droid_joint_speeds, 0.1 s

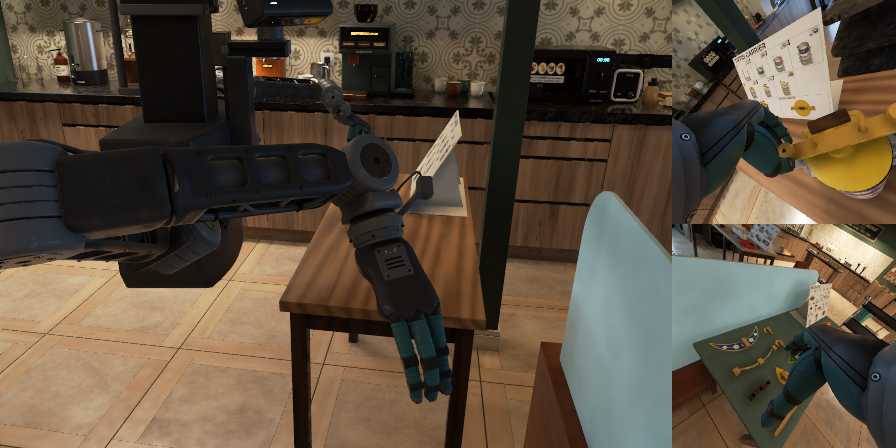R joints 30 118 -15 138 -97 90 -65, 362 -445 1053, 14 5 -99, 26 -96 -1, 96, tips 15 -12 123, 21 106 124, 4 106 125, -13 107 122. L joints 59 118 -68 94 93 -48 17, 350 750 974, 0 0 -100, -83 -56 0, 20, tips 15 -28 124, 24 -62 126, 6 -64 125, -10 -41 60. Torso joints 414. Base. Camera 262 -990 1438, 1 93 -38, 100 -1 0

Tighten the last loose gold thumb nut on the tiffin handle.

[0.02, 0.01, -0.02, 0.01, 0.00, 0.00, 0.00, 0.00, 0.000, 0.000, 0.000, 0.000, 0.000, 0.000, 0.000, 0.000, 0.000, 0.000, 0.000, 0.000, 0.55, -0.24, -0.29, -0.58, 1.12, -0.43, -2.32, 0.95, 0.000, 0.000, 0.000, 0.000, 0.000, 0.000, 0.000, 0.000, 0.000, 0.000, 0.000, 0.000, 0.000, 0.000, 0.000, 0.00]
